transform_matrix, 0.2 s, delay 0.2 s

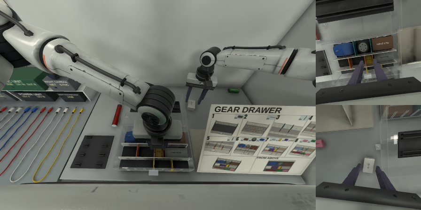R 540 -202 53, 0 0 -100, 25 97 0, 58. L 272 0 96, 0 -1 -100, -3 -100 1, 36. Base. Head 0 52. Camera 145 0 517, 62 0 -79, 0 -100 0
right matrix: -0.968 0.252 0.002 0.540 0.252 0.968 0.000 -0.202 -0.002 0.001 -1.000 0.053; gripper: 0.058
left matrix: 1.000 -0.028 0.002 0.272 -0.028 -1.000 -0.009 0.000 0.002 0.009 -1.000 0.096; gripper: 0.036
base: 0.000 0.000 0.000
head: 0.001 0.906

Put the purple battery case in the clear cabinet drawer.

right matrix: -0.968 0.252 0.003 0.540 0.252 0.968 0.000 -0.202 -0.003 0.001 -1.000 0.053
left matrix: 0.985 -0.170 0.003 0.308 -0.170 -0.985 -0.003 0.027 0.003 0.002 -1.000 0.126; gripper: 0.081
head: 0.003 0.906
